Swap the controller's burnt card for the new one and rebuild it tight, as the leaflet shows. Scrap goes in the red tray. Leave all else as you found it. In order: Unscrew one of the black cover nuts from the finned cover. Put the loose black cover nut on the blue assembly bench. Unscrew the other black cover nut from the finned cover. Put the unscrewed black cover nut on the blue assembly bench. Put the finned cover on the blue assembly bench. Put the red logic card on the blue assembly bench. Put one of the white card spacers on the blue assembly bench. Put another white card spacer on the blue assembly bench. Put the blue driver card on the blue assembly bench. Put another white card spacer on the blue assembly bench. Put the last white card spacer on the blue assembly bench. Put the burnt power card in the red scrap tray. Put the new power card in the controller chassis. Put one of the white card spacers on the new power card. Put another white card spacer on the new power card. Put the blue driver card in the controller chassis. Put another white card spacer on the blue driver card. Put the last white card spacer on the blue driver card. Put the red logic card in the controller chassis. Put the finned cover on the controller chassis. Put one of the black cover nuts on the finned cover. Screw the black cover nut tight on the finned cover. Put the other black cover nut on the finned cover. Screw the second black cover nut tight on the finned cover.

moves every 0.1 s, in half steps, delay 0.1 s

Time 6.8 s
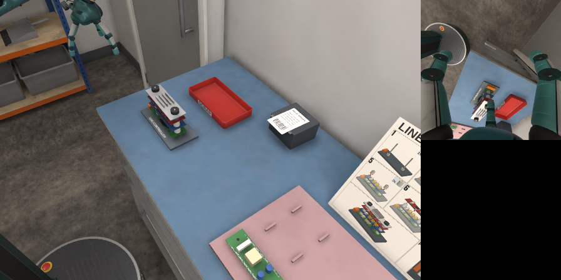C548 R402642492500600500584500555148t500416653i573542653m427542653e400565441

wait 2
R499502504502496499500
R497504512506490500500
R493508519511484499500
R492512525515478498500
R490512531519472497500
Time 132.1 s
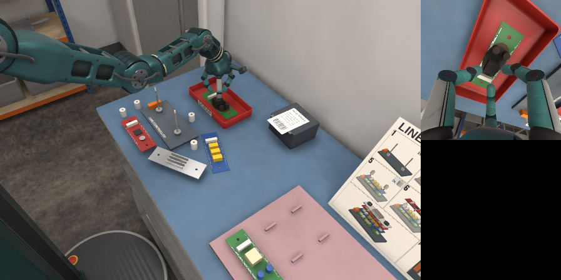C548 R508679475500600500416500446043t500472652i527516652m475515652e449618417

Ri499499501
hold
Rm499500500
R500492500e500492500
R500478500e500478500
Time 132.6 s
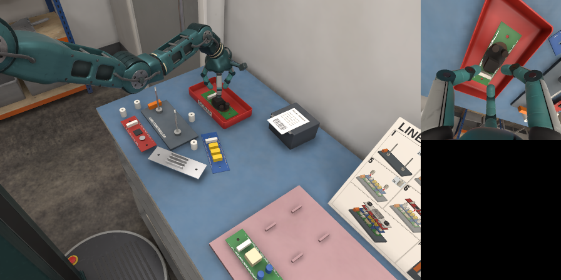C548 R508677476500600499416499446044t500470652i526515652m474515652e449617417

R500466500e500466500
R500464500e500462500
R500474500e501472498
Re501488498
R500498500
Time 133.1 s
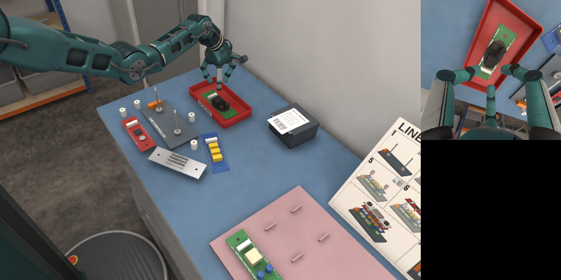C548 R508669476500600500416500446044t500470652i526515653m474515652e449610417

hold
hold
hold
B499500495
B496500485
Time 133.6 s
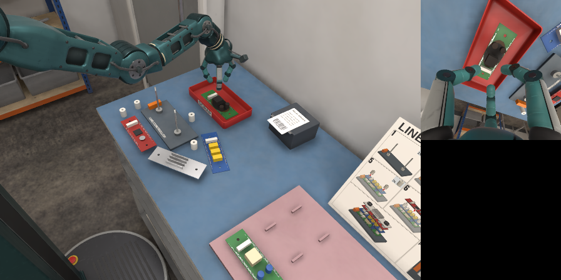C548 R508669476500600499416500446044t500470652i526515653m474515652e449610417

B492500470
R501498496 B488500456
R501498494 B485501445
R501498494 B483501436
B481501429
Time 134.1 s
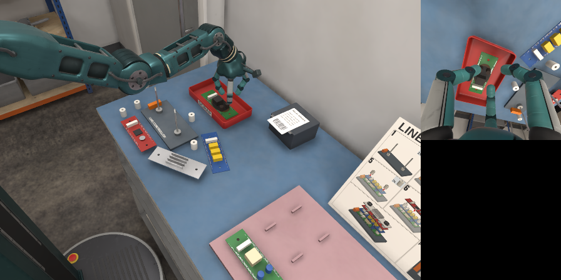C548 R519669454500600499409499459044t500470652i526515652m474515652e452610407

B480501425
B480502424
B480502425
B481501430
B483501437
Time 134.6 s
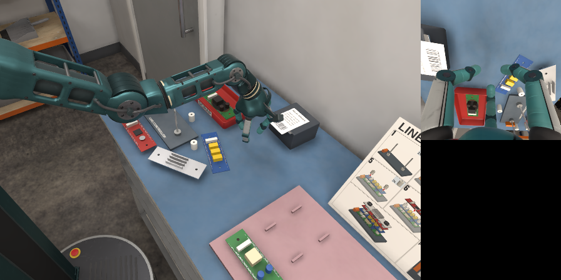C548 R532669409500600500401499485044t500470652i526515652m474515652e454610383

B486501446
B489501458
B492501472
R501500504 B496500486
R500500506
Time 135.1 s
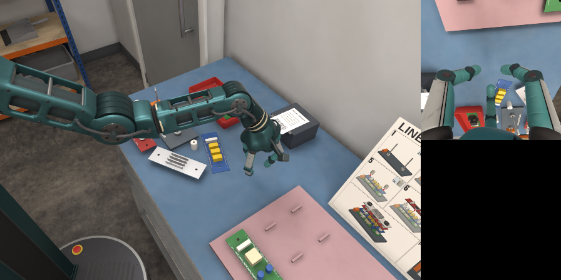C548 R533669382500600500400500501044t500470652i526515653m474515652e452610367

hold
hold
hold
hold
R499500496
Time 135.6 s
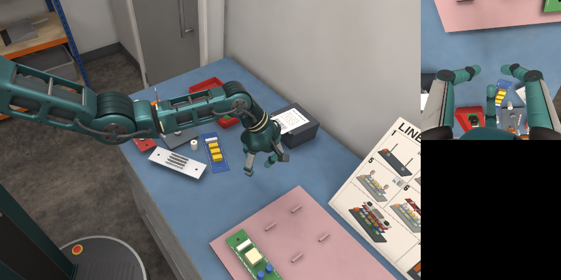C548 R533669383500600500400500501044t500470652i526515653m474515652e451610366

R497504478500504500500t500501500i498499499m502499500
R495508453500510500500t500505499i493496498m506496498
R493512422500518500500t500501500i499499500m501500500
R491516402500522500500t500504499i494497498m505497498
R489518390500524500500t500499501i502501501m498501501
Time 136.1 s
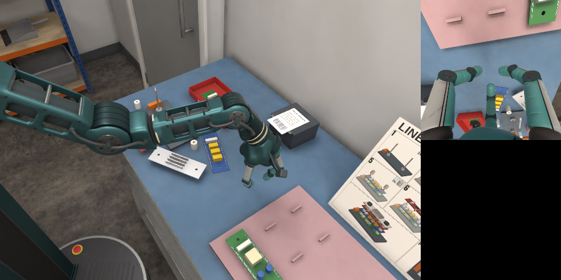C548 R532671371500600500401500511037t500472652i522513652m477513651e450613362

R489518388500524500500i502501501
R489518390500524500500
R490518392500524500500
R490516392500524500500
R489516396500522500500
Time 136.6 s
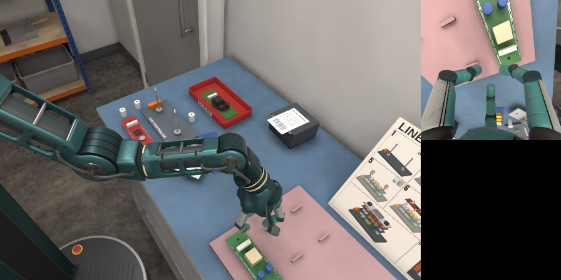C548 R529676341500600500405500533039t500472653i524514652m476514652e446618349

R492514416498518501500
R496510442498512501500
R499504471497506499500
hold
hold
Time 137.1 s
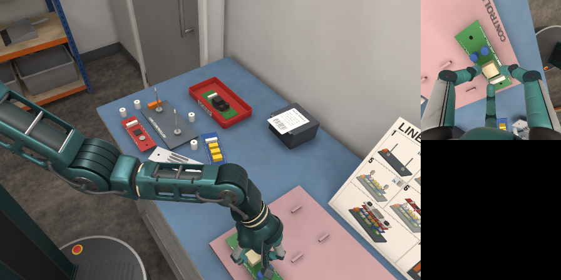C548 R527679324500600500410500544039t500472653i524514652m476514652e446618341

R499500503500500500500
hold
hold
hold
R501512497
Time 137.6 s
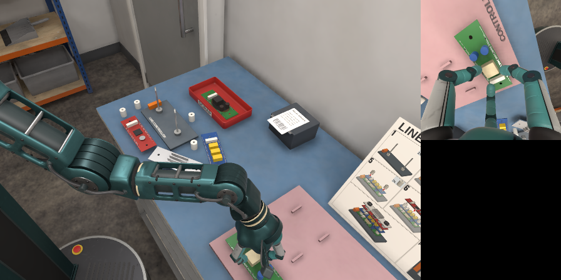C548 R527679325500600500410500544039t500472653i524514652m476514652e445618341

R501522497
R501524497
R502520499
R502512499
hold
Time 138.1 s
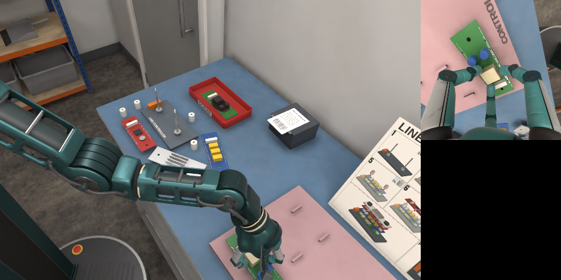C548 R527684324500600500410500544039t500472653i524514652m476514652e446617341

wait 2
Rt500506500i495497500m504498500
R500502500t500511500i490494500m509495500
Rt500512500i490494500m510494500
Rt500502498i498499498m503498498
Rt500506495i494497495m509495494
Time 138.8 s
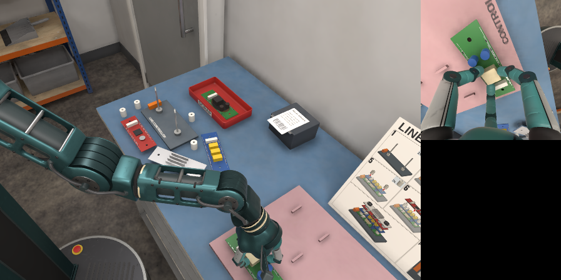C548 R527684324500600500410500544031t500476654i519511654m477513654e447617341

Rt500510494i489494493m514492492
Rt500508497i493496497m510494496
R500496500i494497497m509495496
R498474501
R496450508
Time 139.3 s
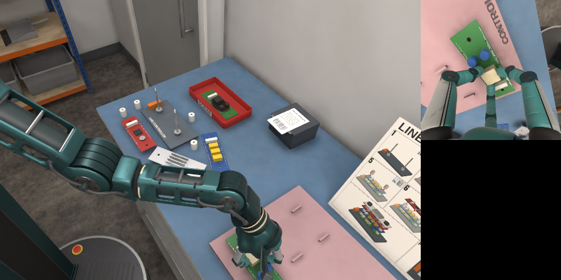C548 R527684324500600500410500544031t500476652i519511652m478513652e446617341

R480444542
R458448579
R445454602t500509496i492496497m511493495
R441458610t500510496i491495496m513492495
R441462610i490495496m513492494
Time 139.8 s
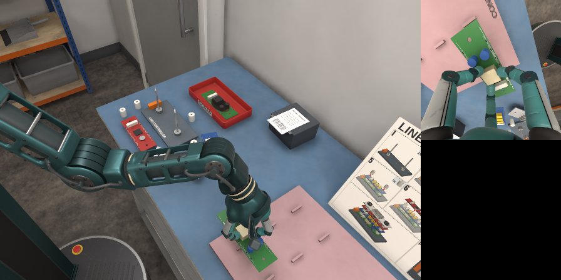C548 R520671338501600500410501544031t500476652i518511651m478513652e439625348

R443464607t500510496m513492494
R443466609m513492494
R442468612i491495496m513491494
R440472612
R438478613
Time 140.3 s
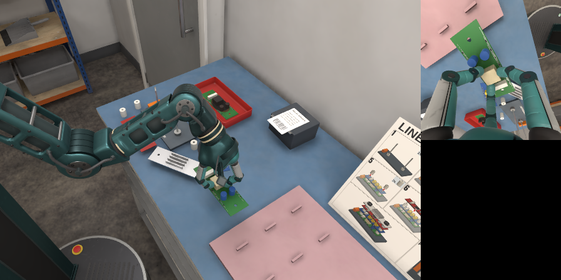C548 R505661367501600500410501544030t500476652i518511651m478513652e430630360

R441482614
R441484614
R441488614m513491494
R440490612i491496496m513491494
R440492612i491496496m513491494
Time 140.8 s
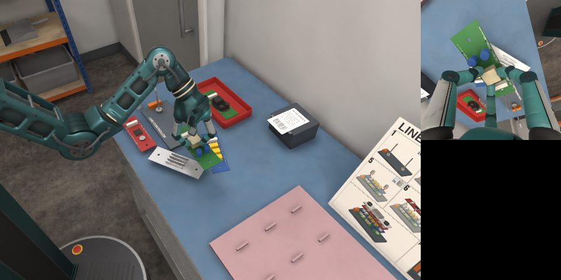C548 R489656398501600500410501544030t500476652i518511651m478513652e424630374

R441494614i491496496m513491494
R441496614i491496496m513491494
R442496612i491496496m513491494
R440498612i491496496m513491494
R443500607i491496496m513491494
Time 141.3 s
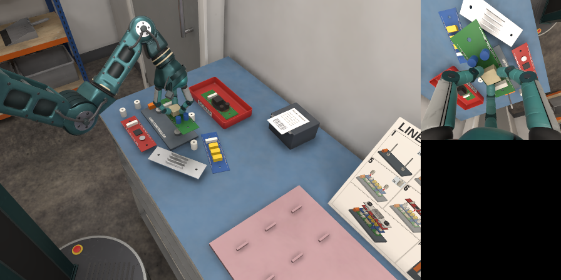C548 R473655429500600499410501544030t500476652i518511651m478513652e419625390

R453500587i491496496m513490493
R466500562i491496496m513490493
R483500531i491496496m513490493
Rt500511495i491496496m512490494
Ri491496496m512490494
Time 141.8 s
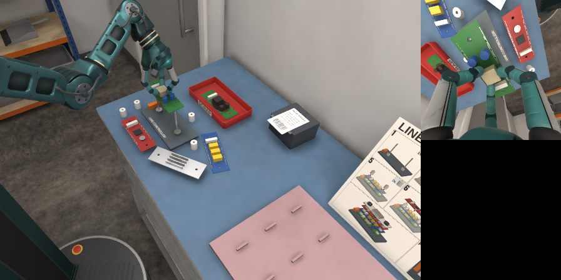C548 R462655449500600499410501544030t500476652i518511651m478513652e416618402

Ri491496496m512490494
Ri491496496m512490494
Ri491496497m512490494
Ri491496497m512490494
R500498500i491496497m512490494
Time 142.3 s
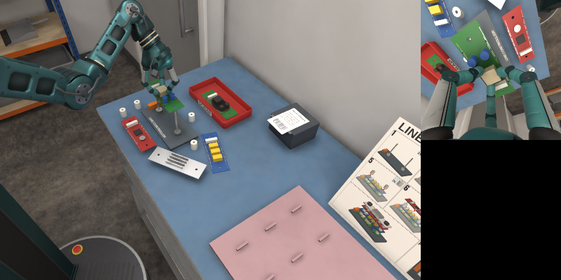C548 R462655449500600500410500544030t500476652i518511651m478513652e416618402

Ri491496496m513490494
Ri491496496m513490494
R500502500i491496496m513490494
R498506501501500497500i491496496m513490493
R498508501i491496496m513490493
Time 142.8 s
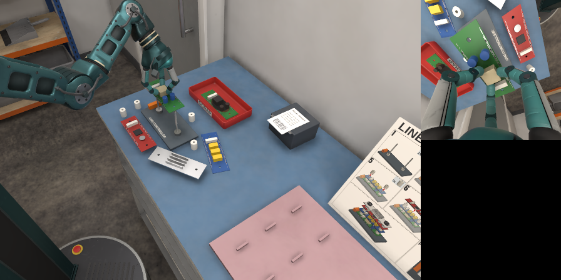C548 R462656449500600500410500544030t500476652i518511652m478513652e416618402

R499508498i491496496m513489493
R499510498i491497496m513490494
R500510500i491497496m512490494
R500510500i491497496m513490494
R500510500i492497496m513489493
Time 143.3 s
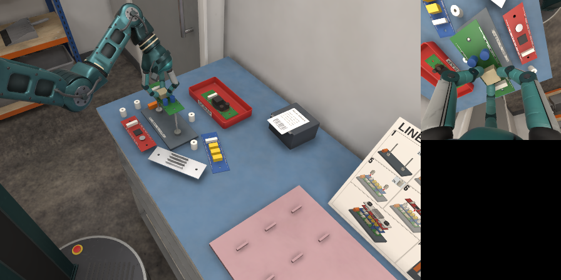C548 R462658449501600500410501544030t500476652i518511652m478513652e415619401

R500510500i492497496m513489493
R500508500i492497496m513489493
R500510500t499511496i492497497m513489493
R500510500t499511496i492497497m513489494
R500510500t499511496i492497497m513489493
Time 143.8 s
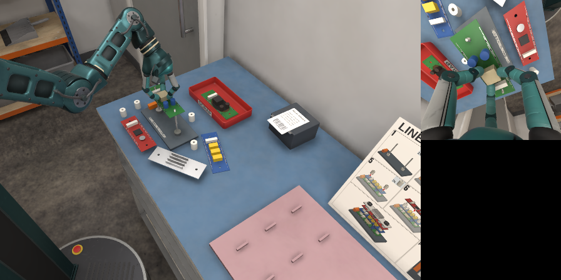C548 R462661449501600500410501544030t500476652i518511651m478513652e415619400

R500510500i492497497m513489493
Ri492497497m513489493
R500498500i492497498m512490494
Rt499511496i492497498m512490494
Ri492497497m512490494
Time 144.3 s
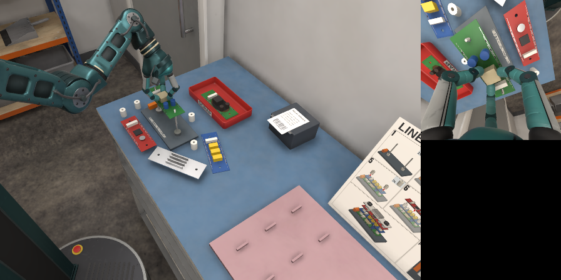C548 R462662449501600500410501544030t500476652i519511652m478512652e415620400

R500500500t499511495i492497496m512489493
Rt499511495i492497496m512489493
Ri492497497m512489494
Ri492497497m512489493
R501500497i493497497m512489493
R502502499t499511496i492497497m512489494
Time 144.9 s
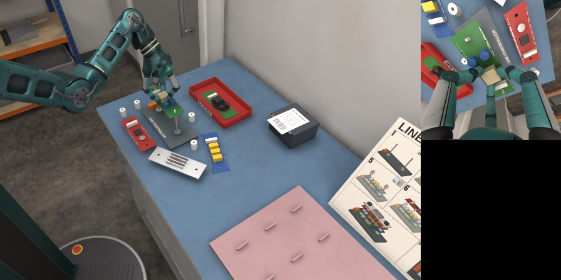C548 R462662449501600500410501544030t500476652i518511652m478513652e415620400

Rt499511496i492497497m512489494
R501498504t499511496i493497497m512489494
R499498504t499511495i493498497m513489493
R497498503t499511495i493498497m513489493
R496498501i493498498m513488493
